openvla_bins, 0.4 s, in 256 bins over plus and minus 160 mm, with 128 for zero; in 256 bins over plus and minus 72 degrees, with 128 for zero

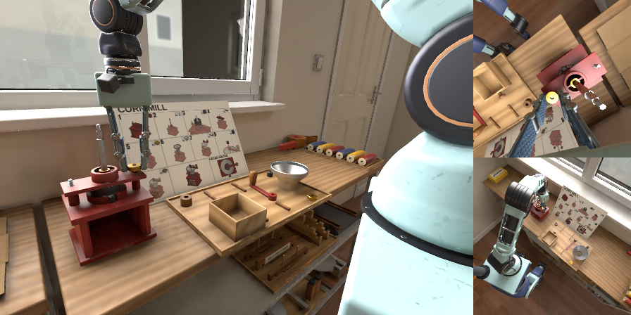R -227 6 527, -4 94 33, -93 9 -35, 28. Base. Camera 358, 5 -95 -32

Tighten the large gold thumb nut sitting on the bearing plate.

128 128 128 127 156 138 1 128 128 128
